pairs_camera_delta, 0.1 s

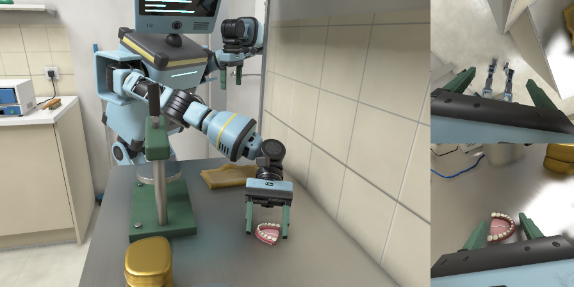R 117 197 659, -16 79 -59, -98 -7 16, 70. L 65 -240 1173, -1 93 36, -54 30 -78, 110. Camera 436, 1 -93 -36

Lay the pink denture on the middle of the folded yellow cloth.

R: position x=-1 y=+1 z=+0 rotation rx=+0.2 ry=+0.2 rz=+0.2 grip=-2 | L: position x=+0 y=+0 z=+0
